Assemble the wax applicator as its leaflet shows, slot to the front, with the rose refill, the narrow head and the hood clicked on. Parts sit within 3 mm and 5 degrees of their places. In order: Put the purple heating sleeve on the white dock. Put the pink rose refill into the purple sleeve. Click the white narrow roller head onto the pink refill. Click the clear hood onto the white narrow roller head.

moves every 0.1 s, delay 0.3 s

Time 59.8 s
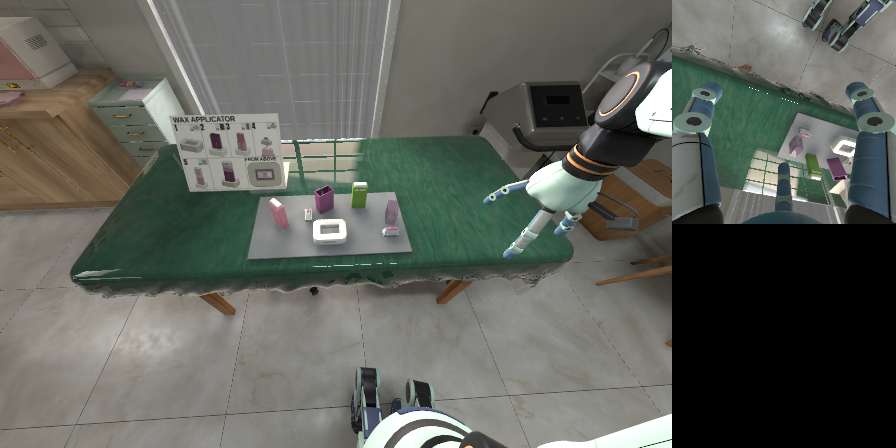C552 R591590324500600500401500512142t500418647i571541647m429541647e553505249

hold
B501502500
B504507500
B508513500
B511519500
B515525500
B517529500
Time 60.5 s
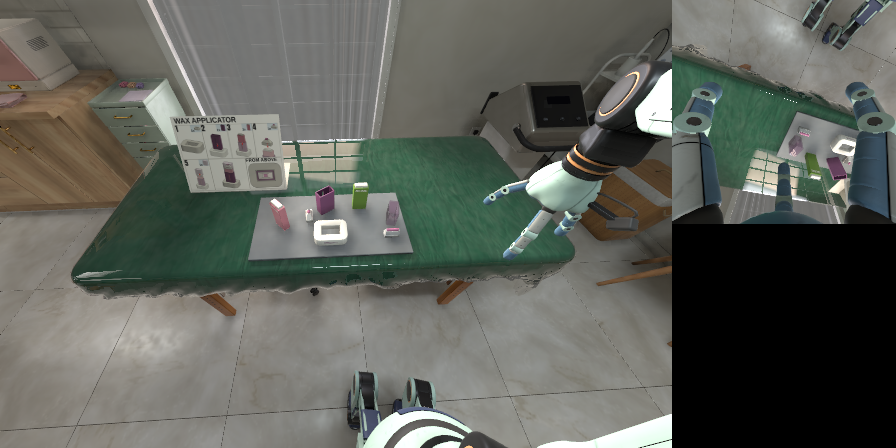C552 R591590324500600500401500512142t500418647i571541647m429541647e553505249

B519532501
B520533501
B520534500
B519533500
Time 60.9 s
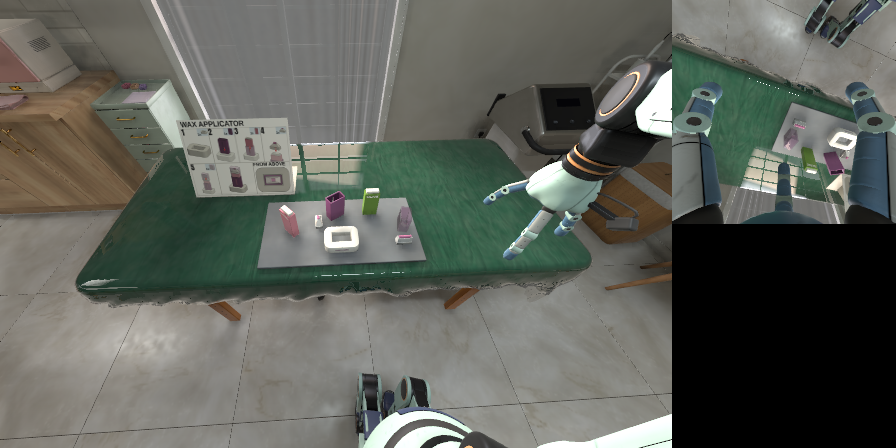C552 R591590324500600500401500512142t500418647i571541647m429541647e553505249

B518531500
B516527500
B513523500
B510517500
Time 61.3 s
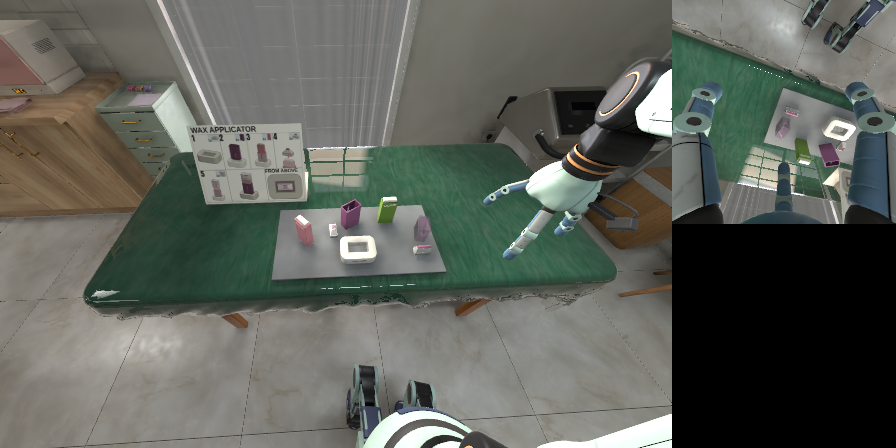C552 R591590324500600500401500512142t500418647i571541647m429541647e554505249

B507511500
B503505500
hold
hold
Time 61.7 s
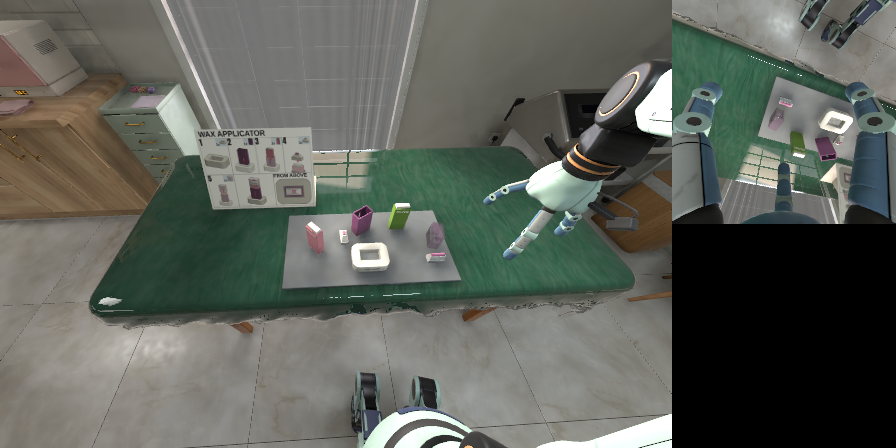C552 R591590324500600500401500512142t500418647i571541647m429541647e555505248

R499500500500501500500t500509500i492495500m508495500
R497501502500502500500t500512500i490494500m510494500
R495502504500504500500t500511500i490495500m510495500
R493502505500507500500t500508499i491495499m509495499
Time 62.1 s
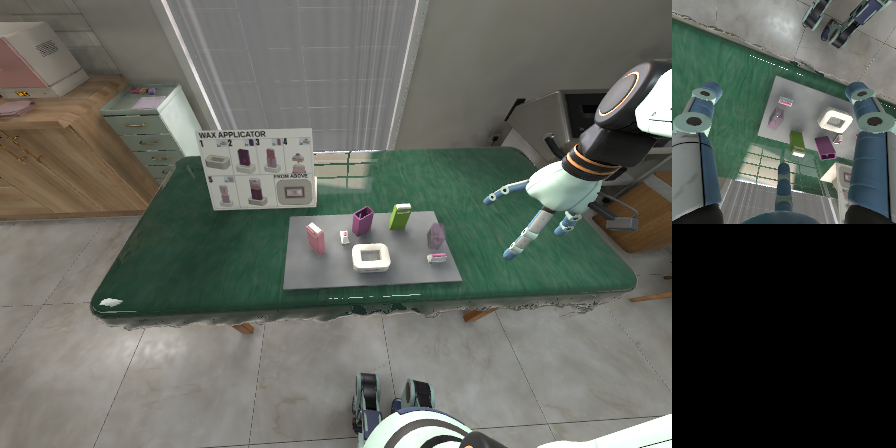C552 R591590324500600500401500513142t500420647i569540647m431540647e553505249

R491503506500509500500t500506500i491495500m509495500
R490504507500511500500t500505500i491494500m509494500
R487505509500514500500t500506500i490494500m510494500
R485505511500516500500t500507500i490494500m510494500
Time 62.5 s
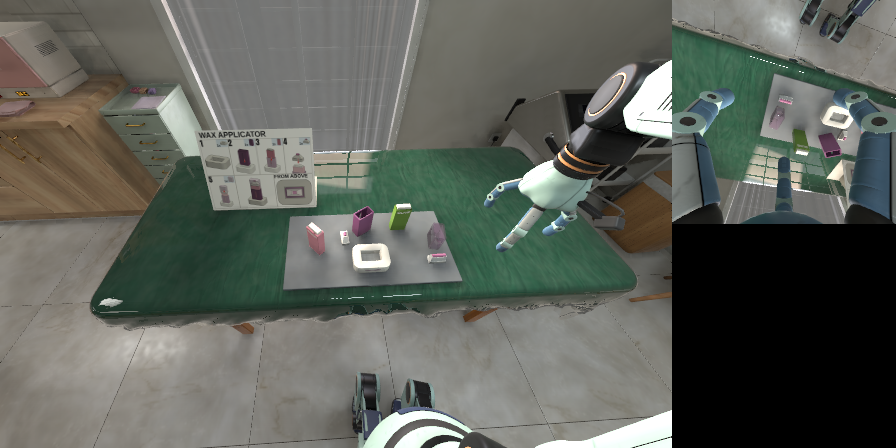C552 R588591326500600500403500523115t500433647i556533647m444533647e553505250

R482506513500517500500t500508500i490495500m510495500
R480507515500517500500t500508500i490494500m510494500
R478507517501517501500t500508500i491495500m509495500
R478508518501518501500t500508500i496497500m504497500
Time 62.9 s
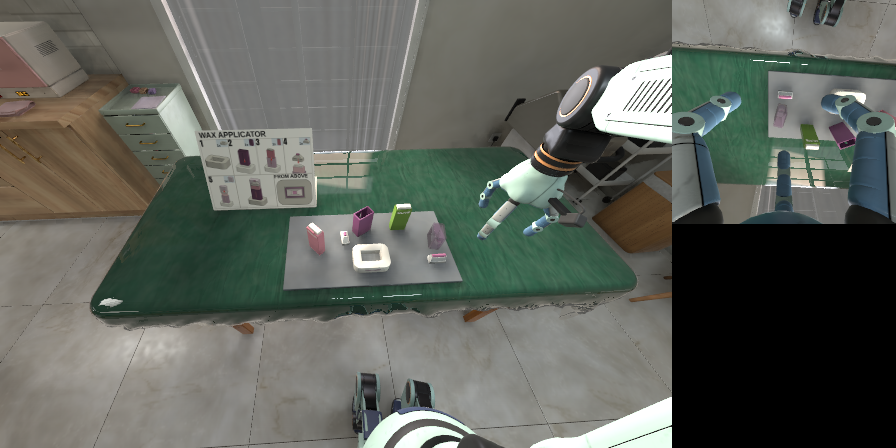C552 R581594331501600499411501545092t500441647i545526647m455526647e553506253

R477508517500518500500t500509500i497498500m503498500
R476508516500518500500t500510500
R476508516500517501500t500507499i488493497m512493497
R477508516501517501500t500504500i499500500m501500500
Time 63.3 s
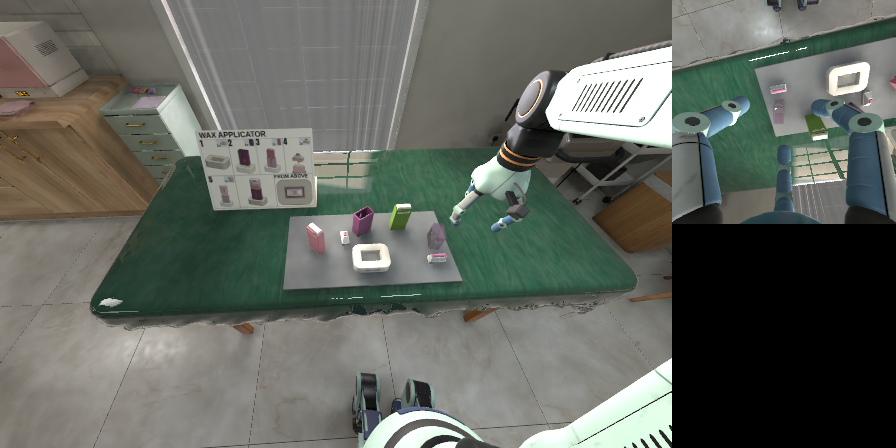C552 R571597338501600500426501567075t500451647i538522647m462522647e553508258

R477509517501518500500
R476509517500518500500
R476509518500518501500
R477508517501518501500
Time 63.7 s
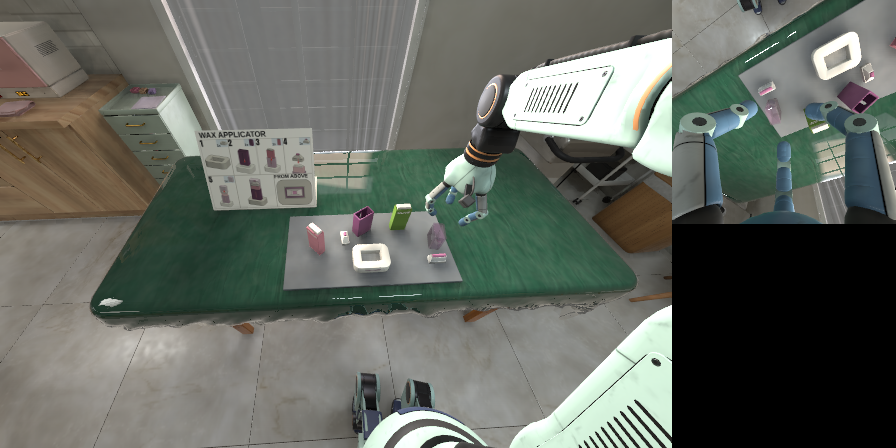C552 R561601345500600500447500585064t500458647i534519646m466519646e552510264

R477508516501517500500
R476508516500517500500
R476509516500518500500
R477509516501518501500
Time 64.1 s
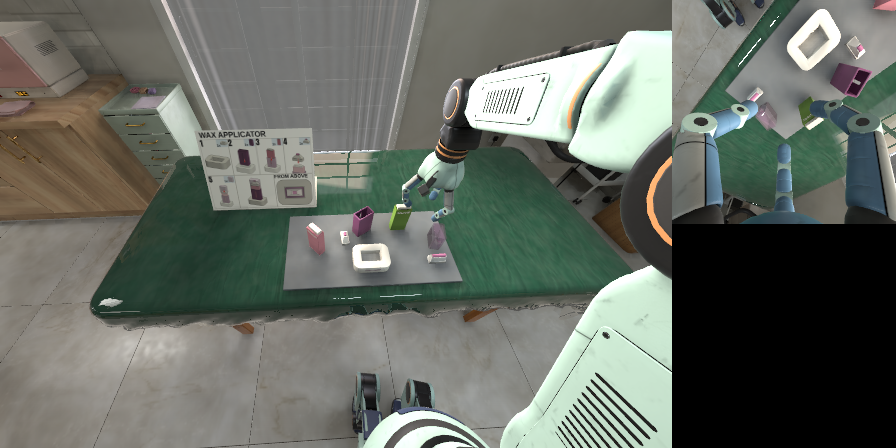C552 R550604353500600500472500596068t500458647i536521647m464521647e550513271

R477509516501518501500
R477509516500518500500
R476509516500518500500
R476509516501517500500
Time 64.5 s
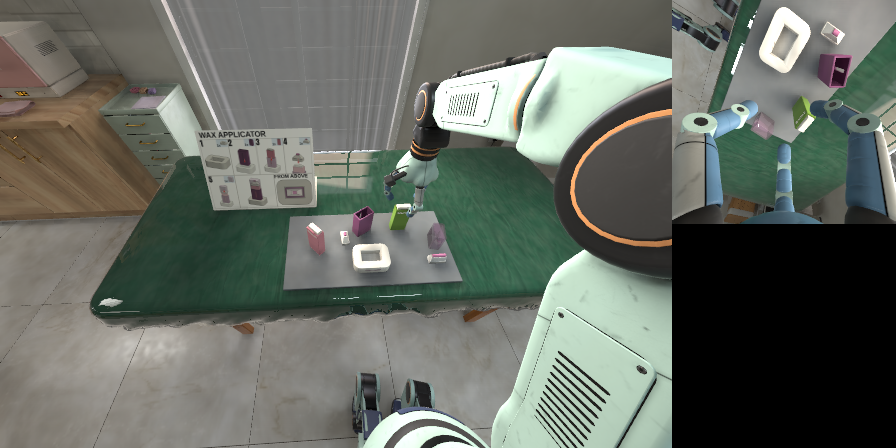C552 R540608360500600500500500600068t500458647i536521647m464521647e546518278

R477509516501517500500
R477510515501518501500
R479514515500518501500
R481517514500517500500
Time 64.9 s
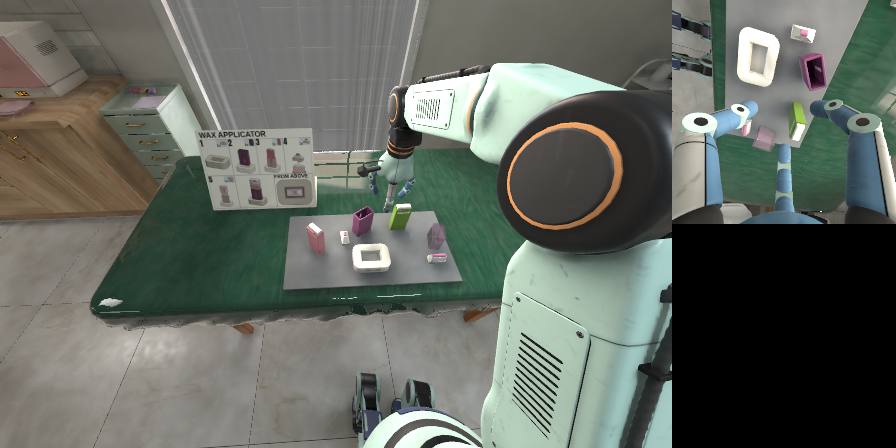C552 R529612367501600500527500596068t500458647i536521647m464521647e542524285

R484519512501518500500
R488519508501518500500
R492519505500517501500
R494518505501515501500
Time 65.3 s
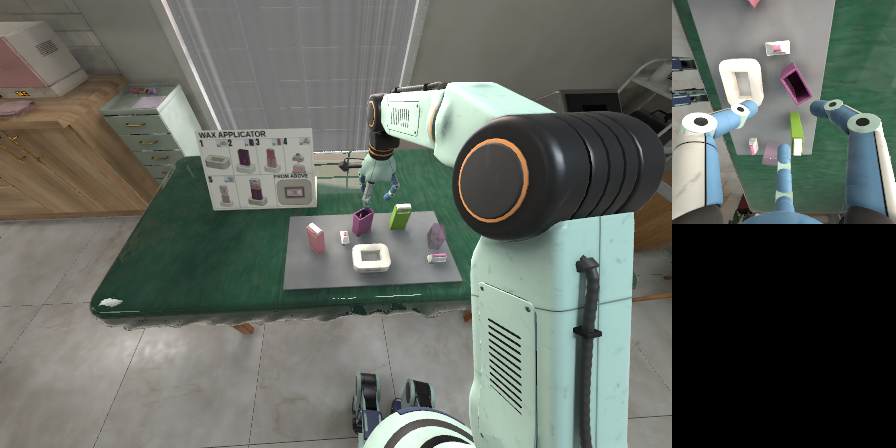C552 R521620373500600500552500585068t500458647i536521647m464521647e538530292

R497516503501514500500
R498515501500512500500
R499511501500510500500
R500508500500508500500
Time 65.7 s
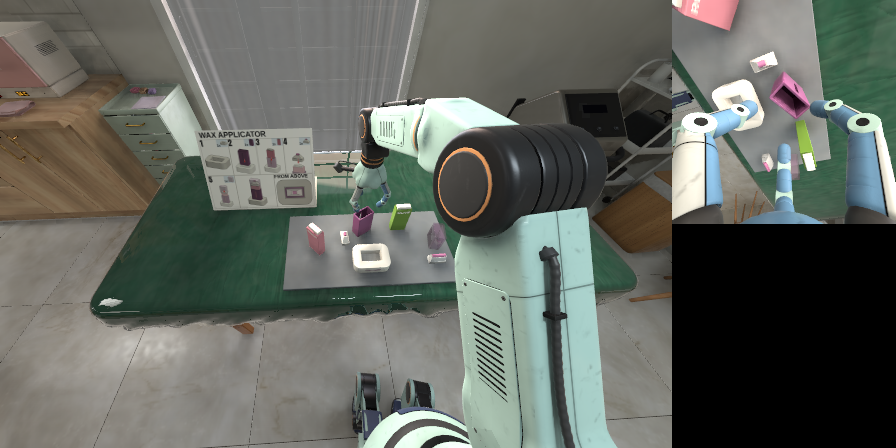C552 R518627375500600500569500572068t500458647i536521647m464521647e537534295

R500506500500505500500
R500504500
R500502500500501500500
hold
